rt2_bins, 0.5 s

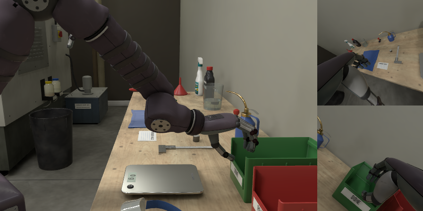R 618 -559 114, 48 -32 -82, 68 -46 57, 34, tips 15 18 139, 21 66 140, 4 67 141, -12 67 136, -27 70 121. L 486 -66 387, 0 0 -100, -100 0 0, 114, tips 15 24 137, 21 -109 141, 4 -109 141, -13 -110 136, -28 -111 118. Camera -44 -901 411, 70 68 -23, 69 -72 0

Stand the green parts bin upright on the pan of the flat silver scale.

0 129 128 83 129 129 128 200 128 132 128 128 125 128 128 124 128 128 124 128 128 124 128 128 128 128 128 128 128 0 128 128 128 128 128 128 128 128 128 128 128 128 128 128 128
